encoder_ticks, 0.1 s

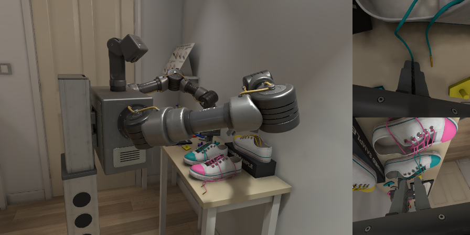R joints 115 51 -96 113 -59 33 78, 486 -195 214, 1 59 -81, -100 2 1, 12. L joints 108 4 -123 80 -61 23 55, 584 88 30, 0 -1 -100, -93 36 0, 2. Torso joints 610. Base. Camera -154 -898 507, 45 86 -25, 89 -46 4
3362,2629,952,3328,1373,2426,2937,12,3280,2099,649,2958,1349,2312,2675,2,610,0,0,2048

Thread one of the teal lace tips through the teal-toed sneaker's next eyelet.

3359,2627,951,3320,1376,2428,2925,12,3286,2099,652,2959,1345,2318,2675,0,610,0,0,2048
